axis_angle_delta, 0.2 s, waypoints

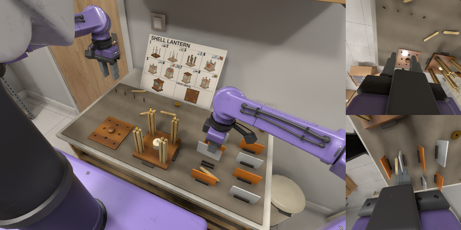R 409 -142 129, 1 0 -100, 100 -8 1, 2. L 519 341 218, 0 0 -100, 0 -100 0, 40. Base. Camera 39 -136 626, 65 26 -71, 40 -92 3

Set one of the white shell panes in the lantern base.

right position: -0.4 3.1 4.8; rotation: -0.04 0.02 -1.00 10.5; gripper: 0.0
left position: 0.0 0.1 0.0; rotation: -0.92 -0.37 0.09 0.1
base: 0.0 0.0 0.0
